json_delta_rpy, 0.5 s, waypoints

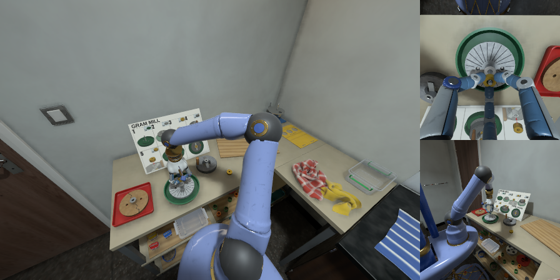R 447 60 98, 0 0 -100, 49 87 0, 19, tips 0 -18 146, 14 8 146, -16 7 146. Base. Camera 16 113 682, 69 -35 -64, -45 -89 0

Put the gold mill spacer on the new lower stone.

{"arm": {"position": {"x": -0.3, "y": -0.6, "z": -6.1}, "grip": 0.03, "thumb": {"thumb_x": 0.0, "thumb_y": 7.9, "thumb_z": -3.6}, "index": {"index_x": -8.7, "index_y": -6.2, "index_z": -4.3}, "middle": {"middle_x": 10.0, "middle_y": -6.0, "middle_z": -6.0}}, "base": {"forward": -0.1, "left": 0.2, "turn_left": 0.0}}
